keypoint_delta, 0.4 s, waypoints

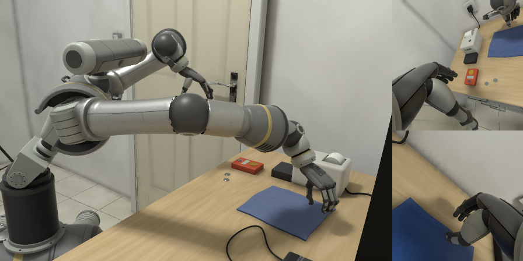R 339 444 778, 1 100 -1, 75 -1 -67, 31, tips 13 18 104, 18 61 106, 3 61 105, -10 61 102, -23 63 92. L 4 240 1079, 0 100 0, -99 0 -15, 81, tips 13 10 103, 18 -89 104, 3 -90 105, -11 -90 102, -24 -88 86. Camera 500, 1 30 95, 100 -3 0

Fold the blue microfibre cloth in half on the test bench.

R494542503500502499507499493t500499500i500500500m500499500r500500500l500500500 L500500500
